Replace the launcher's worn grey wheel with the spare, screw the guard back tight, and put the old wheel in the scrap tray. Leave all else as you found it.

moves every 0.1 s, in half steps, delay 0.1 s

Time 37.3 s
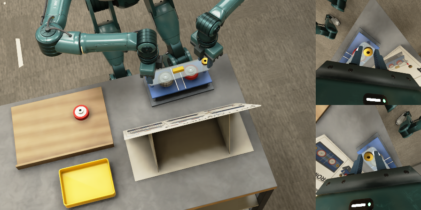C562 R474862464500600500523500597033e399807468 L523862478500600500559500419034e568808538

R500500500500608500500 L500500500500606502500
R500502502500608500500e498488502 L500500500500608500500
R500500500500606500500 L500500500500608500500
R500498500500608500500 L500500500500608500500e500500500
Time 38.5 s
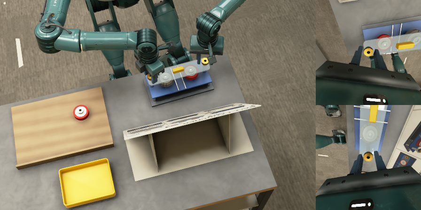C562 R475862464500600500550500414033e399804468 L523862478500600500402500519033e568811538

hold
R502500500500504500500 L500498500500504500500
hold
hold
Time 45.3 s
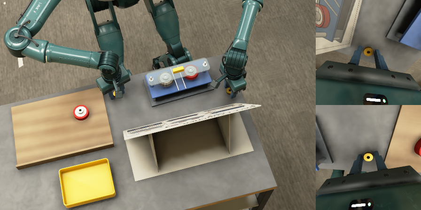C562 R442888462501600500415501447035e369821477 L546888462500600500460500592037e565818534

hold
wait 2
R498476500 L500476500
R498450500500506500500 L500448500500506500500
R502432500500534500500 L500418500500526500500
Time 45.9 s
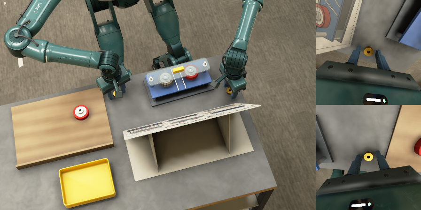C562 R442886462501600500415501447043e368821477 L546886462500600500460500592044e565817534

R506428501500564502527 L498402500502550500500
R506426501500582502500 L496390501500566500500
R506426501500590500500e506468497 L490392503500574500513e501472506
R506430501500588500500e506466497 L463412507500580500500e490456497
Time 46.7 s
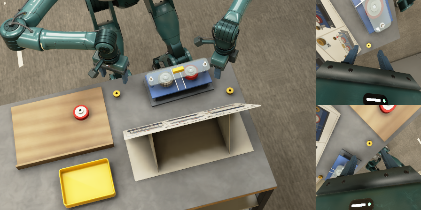C562 R443859462500600499407500537070e370809476 L535852464500600500544500590057e563801533

R500490500502514500500 L389500521502572500500
R500496500 L395498521502568500500
R502498500500504500500 L403500520500562502500
L434508514500544502500
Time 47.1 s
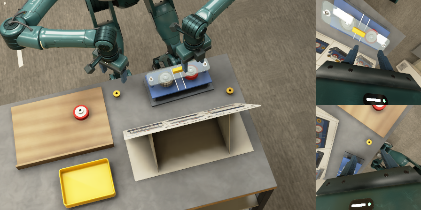C562 R443855462500600500415500552070e370808476 L511851469501600500584499554057e556801527

R500500500 L461516507500526502500
L484518502
L496514501500502500500
L502508500
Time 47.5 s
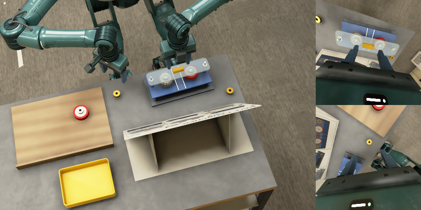C562 R443855462500600500415500553070e370808476 L498854472500600500596500528057e552802524

L502504498
hold
L500502500
hold
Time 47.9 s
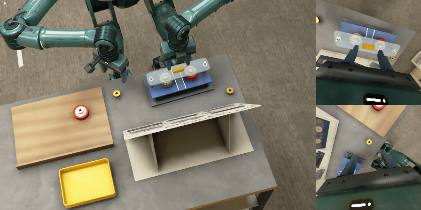C562 R443855462500600500415500553070e370808476 L498855471500600500596500528057e552803524

hold
L500516500
L500534498
L500538498
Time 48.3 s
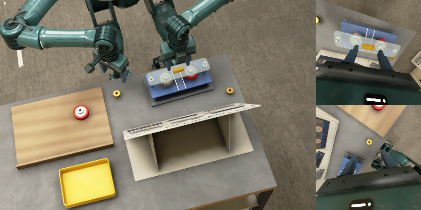C562 R443855462500600500415500553070e370808476 L498856472500600500596500528057e552803524

L500530500
L500516500
hold
hold
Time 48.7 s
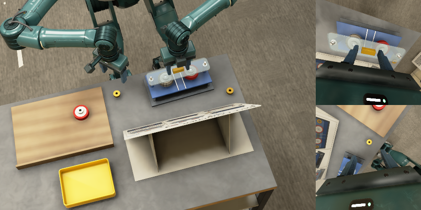C562 R443855462500600500415500553070e370808476 L498863471500600500596500528057e552806524

L500500500500500500465
hold
hold
hold
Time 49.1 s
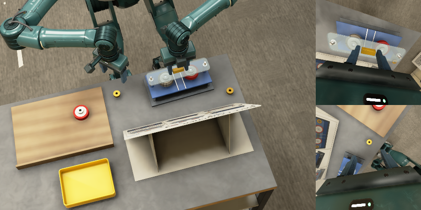C562 R443855462500600500415500553070e370808476 L498863471500600500596500528048e552807524

hold
hold
L500498500
L500492500
L500484500
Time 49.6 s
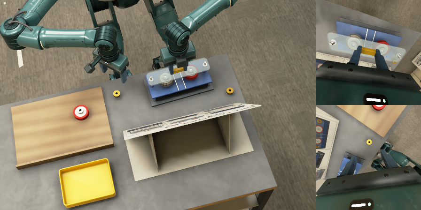C562 R443855462500600500415500553070e370808476 L498863471500600500596500528039e552807524

L500478500
L500474500
L500470500
L502470500
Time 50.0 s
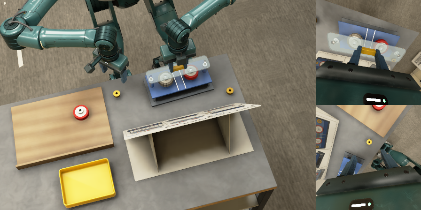C562 R443855462500600500415500553070e370808476 L498859471500600500596500528039e552805524

L500482500
hold
hold
hold
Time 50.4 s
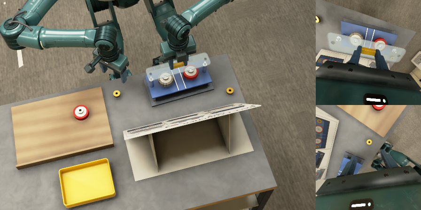C562 R443855462500600500415500553070e370808476 L498855471500600500596500528039e552803524

R522500503 L522498505
R546498506 L545498512
R573498509 L570496517
R589498511 L584494520
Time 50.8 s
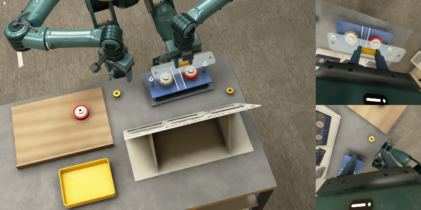C562 R450855463500600500415500553070e374808474 L505854473500600500596500528039e555803527

R597500512 L592492523
R599500512 L594492524
R603500513500500498500e598492488 L594492524
R601502512e593488495 L590494523
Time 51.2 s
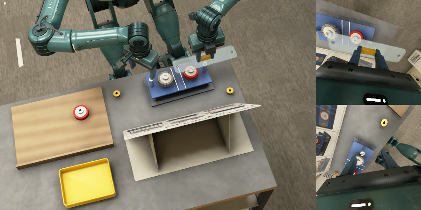C562 R471855466500600500415500553070e394807469 L524853478500600500596500528039e567803537

R581514510e579500500 L570496519
R560528507 L549496514
R532534504 L525498507
R510530501
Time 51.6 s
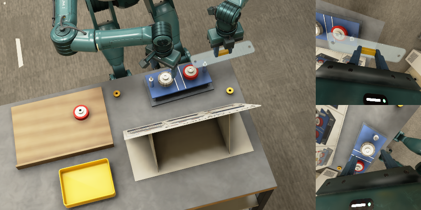C562 R487859468500600500415500553070e411807468 L538852481500600500596500528039e574804547

R500520498
R498512500
R498506500
R498504500
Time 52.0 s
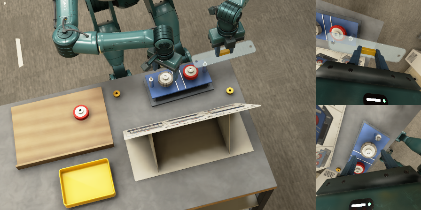C562 R487863468500600500415500553070e412810468 L538852482500600500596500528039e575804547

R500502500
hold
hold
R500522500
R500546500
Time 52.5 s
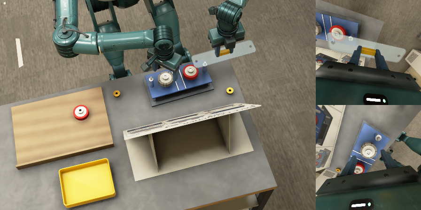C562 R487863468500600500415500553070e412810468 L538852482500600500596500528039e575804547

R500550500
R500540500
R500522500
hold
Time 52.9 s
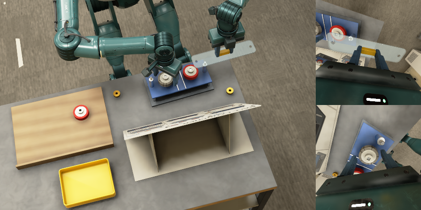C562 R487872468500600500415500553070e412815468 L538852482500600500596500528039e575804547

hold
R500500500498500500473
hold
hold
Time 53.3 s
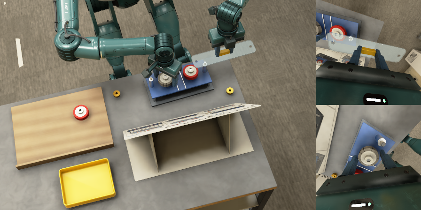C562 R487873468500600499415501553061e412815468 L538852482500600500596500528039e575804547

hold
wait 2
R500498500
R500488500
R500474500
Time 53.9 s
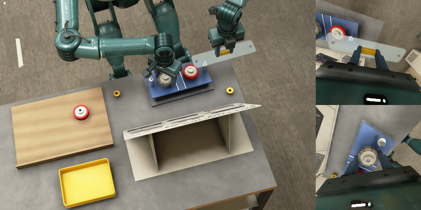C562 R487873468500600499415501553055e412815468 L538852482500600500596500528039e575804547

R500468500
R500468500
R500466500
R500466500
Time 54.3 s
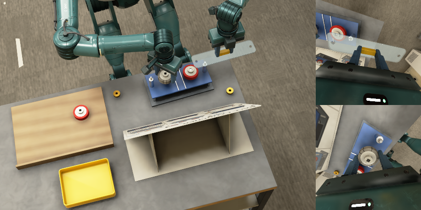C562 R487867468501600499415501553055e412812468 L538852482500600500596500528039e575804547

R500478502
hold
R500500500
hold
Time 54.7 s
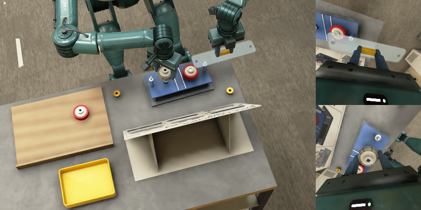C562 R487863468501600499415501553055e412810468 L538852482500600500596500528039e575804547

R498498500
R496480498
R489460493
R467460476
R441476458502500500500
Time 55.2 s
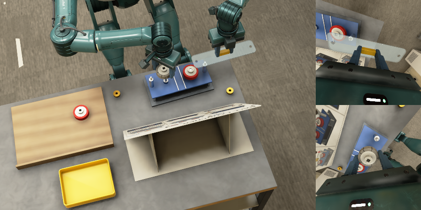C562 R486858467501600499415501553055e411808468 L538852482500600500596500528039e575804547

R424488446
R421498442
R423516442
R428536447
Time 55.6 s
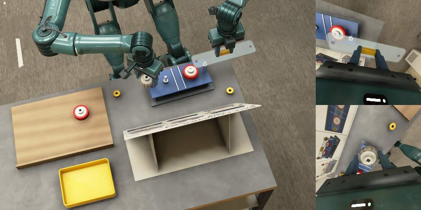C562 R469855455501600500415501553055e397807468 L538852482500600500596500528039e575804547

R441560456
R454578468
R463588475e471530506
R468588480
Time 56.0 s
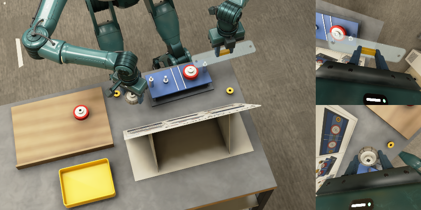C562 R459867447501600500415500553055e387813470 L538852482500600500596500528039e575804547

R480578485
R489566491
R496546498
R498532500498500500516
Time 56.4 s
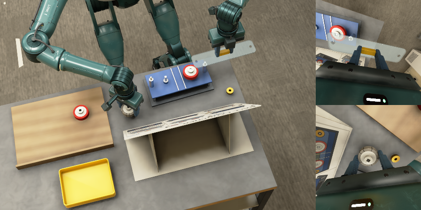C562 R454884444500600500415500553055e384820470 L538852481500600500596500528039e575804547

R500516500
hold
hold
hold
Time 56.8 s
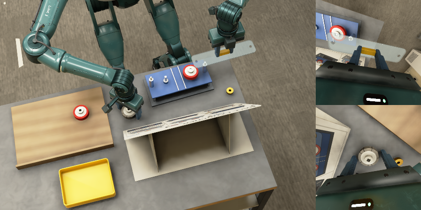C562 R454888444500600499415501553071e384822471 L538852482500600500596500528039e575804547

hold
R500476502
R494452501
R466444498500500500505
R434454498
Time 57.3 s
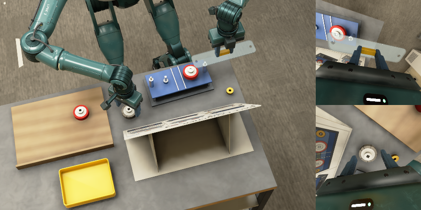C562 R452882444501600499415501553072e383820471 L538852482500600500596500528039e575804547

R410466497502500500497
R398476495 L500498500
R394482495
R394484497
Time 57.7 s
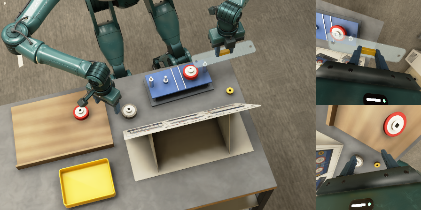C562 R433875443501600500415501553073e368816476 L538852481500600500596500528039e575804547

R400486498
R408488497
R438504498
R472520501
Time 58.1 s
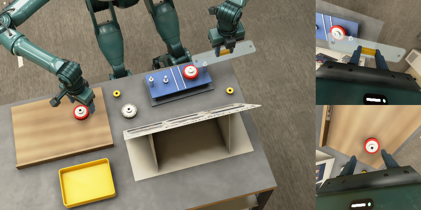C562 R412872442501600500415501553073e353815487 L538852482500600500596500528039e575804547

R492524499
R496516498
hold
R500504500
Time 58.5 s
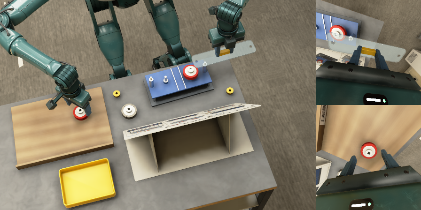C562 R410876442500600500415500553073e351816488 L538852481500600500596500528039e575804547

hold
hold
hold
R500524502e500500500
R500546502e502506498
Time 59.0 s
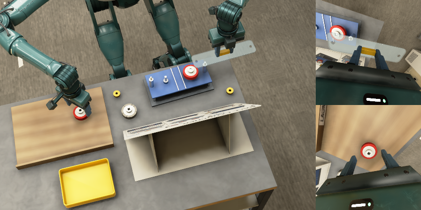C562 R410877442500600500415500553073e351816488 L538852481500600500596500528039e575804547

R500548502e502508498
R500538502
R500522502
hold
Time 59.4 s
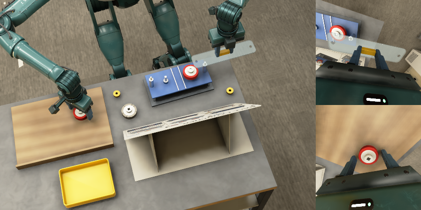C562 R410886442500600500415500553073e352818488 L538852481500600500596500528039e575804547

hold
R500498500498500500471
hold
hold
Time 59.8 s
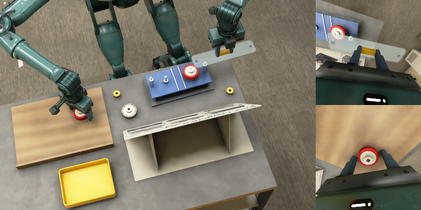C562 R410887443500600500415500553073e352818488 L538852481500600500596500528039e575804547

hold
hold
hold
R500498500
R500488500
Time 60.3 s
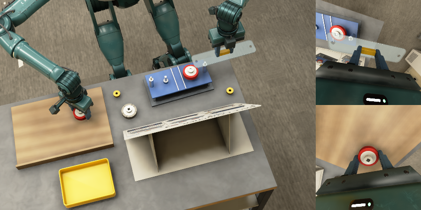C562 R410887443500600499415501553055e352818488 L538852481500600500596500528039e575804547

R500474500
R500464500
R500464500
R500478500
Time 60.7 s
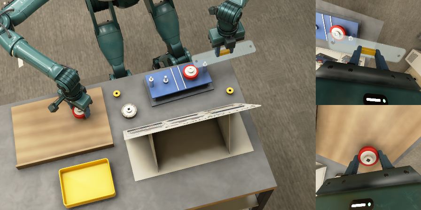C562 R410882443500600499415501553055e351817489 L538852481500600500596500528039e575804547

hold
hold
hold
R521488507500498500500
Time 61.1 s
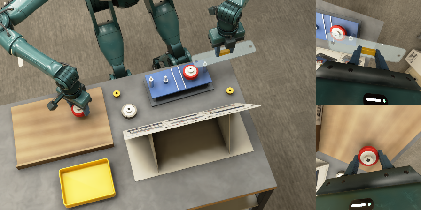C562 R410879442500600499415501553055e351816489 L538852481500600500596500528039e575804547

R545476514
R570464523
R585456529502498500500
R593450530
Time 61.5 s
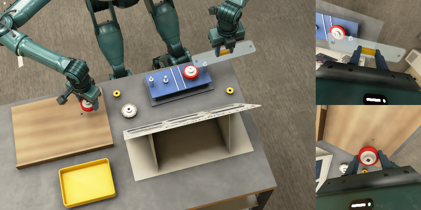C562 R421873446500600499415501552055e355816485 L538852481500600500596500528039e575804547

R595448530500498500500e561476461
R595448532
R593448532500498500500
R597454530
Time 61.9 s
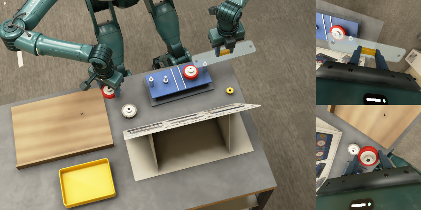C562 R441862453500600500414500551055e368811477 L538852482500600500596500528039e575804547

R599464530500498498500
R603478533
R605488533500498500500 L500500500
R604494535500498500500
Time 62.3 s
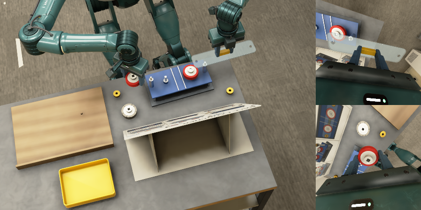C562 R463856460500600500413500550055e386808470 L538852481500600500596500528039e575804547

R603500535500498498500e598492492
R591514529500498498500e583496498
R575530525
R544538516
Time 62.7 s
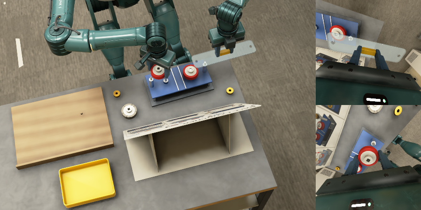C562 R482856466500600500413500549055e407807468 L538852481500600500596500528039e575804547

R515540506
R500528498
R498518500
R500508500
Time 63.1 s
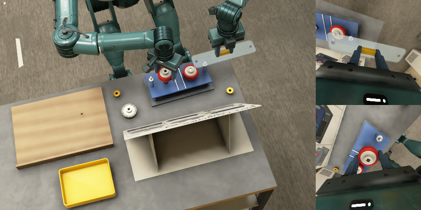C562 R487864468501600500413500549055e412810468 L538852481500600500596500528039e575804547

R500504500
hold
hold
hold
R500504500500498500500
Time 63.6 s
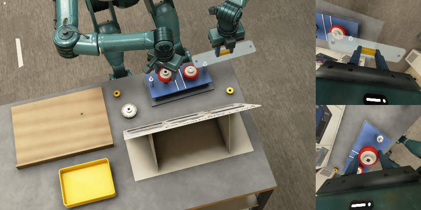C562 R487865468501600500413500549055e412811468 L538852481500600500596500528039e575804547

R500510502
R498514502
R498514500
R500514500
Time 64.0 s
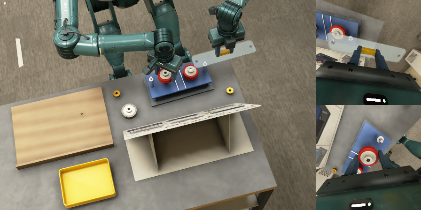C562 R487867468500600500412500548055e412812468 L538852481500600500596500528039e575804547

R502512500
R502508500
R500502500
hold
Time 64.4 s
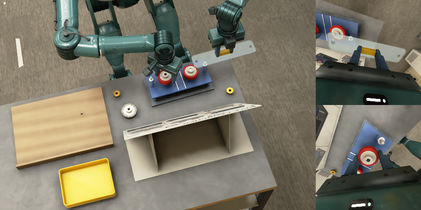C562 R487870468500600500412500548055e412813468 L538852481500600500596500528039e575804547

hold
R500510500
R500518500
R500518500
R500514500
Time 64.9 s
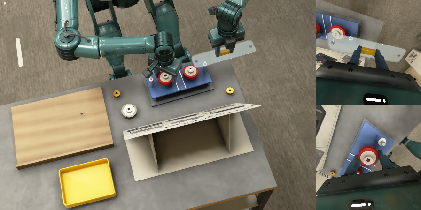C562 R487872468501600500412501548055e412814468 L538852481500600500596500528039e575804547

R500512500
R500510500
R500510500
hold
hold
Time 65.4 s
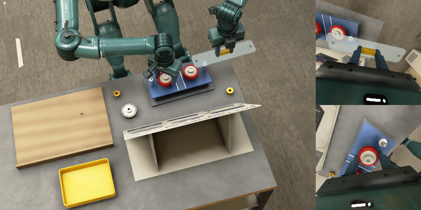C562 R487873468501600500412501548055e412815468 L538852482500600500596500528039e575804547

R500504500
R500500500500500500514
R500500500500500500511
hold
hold
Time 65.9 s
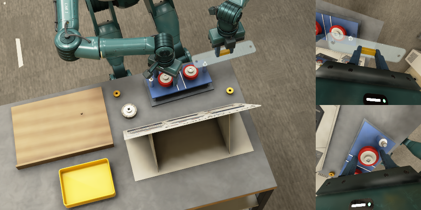C562 R487873468500600500412501548066e412815468 L538852481500600500596500528039e575804547

R500496500
R500482500
R500466500
R498452502
R496442501500496500478 L496500500
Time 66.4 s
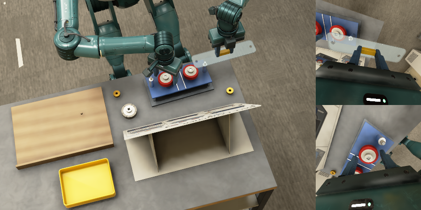C562 R487871468501600500412501548066e412813468 L538852481500600500596500528039e575804547

R478434497500484500500 L477500493
R453436492500470500500 L451500488
R425460489500454500500 L424500481e465490455
R407488486500442502500 L404500476e453490444
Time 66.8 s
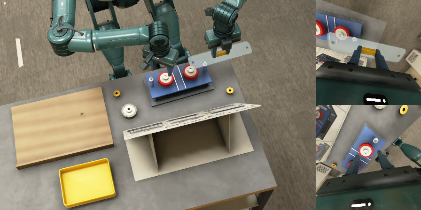C562 R482856467501600500407501538047e407807468 L533852480500600500596500528039e573804544

R397502485500436502500 L395502473e441488438
R397502487502436500500 L397502473e439494442
R399502488502436500500 L400500474
R405502486500440502500 L410502477
